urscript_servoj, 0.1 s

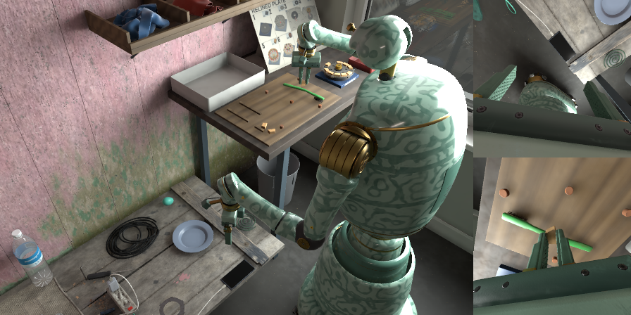R joints 76 54 -52 101 131 -139 -29, 517 -324 905, -1 1 -100, 85 52 -1, 15. L joints 14 6 4 102 54 -131 73, 422 292 630, 0 0 -100, 47 -88 0, 110. Torso joints 229. Base. Camera -139 991 1746, 46 -60 -66, -80 -61 0
servoj([1.3290, 0.9395, -0.9096, 1.7593, 2.2824, -2.4181, -0.4993]) # right
rq_move(221) # right
servoj([0.2462, 0.1053, 0.0668, 1.7867, 0.9386, -2.2858, 1.2766]) # left
rq_move(0) # left
set_torso([0.229])
set_base([0.000, 0.000, 0.0000])

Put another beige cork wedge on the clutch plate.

servoj([1.2553, 1.0125, -0.7938, 1.6750, 2.2590, -2.4421, -0.6150]) # right
rq_move(237) # right
servoj([0.2453, 0.1071, 0.0640, 1.7824, 0.9350, -2.2790, 1.2746]) # left
set_torso([0.231])
set_base([0.000, 0.000, 0.0001])
